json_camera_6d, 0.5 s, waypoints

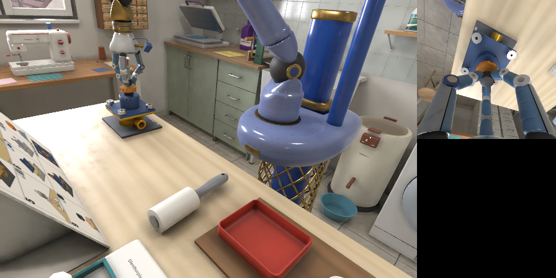R -269 -197 840, -6 87 48, -83 23 -52, 19, tips 0 -16 146, 15 9 145, -16 9 146. Base. Camera 410, 6 -88 -48
{"arm": {"position": [-0.269, -0.197, 0.840], "rotation": [0.561, 0.429, -0.708, -0.825, 0.227, -0.517], "gripper": 0.019, "thumb": [0.000, -0.016, 0.146], "index": [0.015, 0.009, 0.145], "middle": [-0.016, 0.009, 0.146]}, "base": [0.000, 0.000, 0.000]}

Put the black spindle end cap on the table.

{"arm": {"position": [-0.269, -0.202, 0.838], "rotation": [0.561, 0.429, -0.708, -0.825, 0.227, -0.517], "gripper": 0.004, "thumb": [0.000, 0.004, 0.134], "index": [-0.008, -0.005, 0.129], "middle": [0.009, -0.005, 0.129]}, "base": [0.000, 0.000, 0.000]}
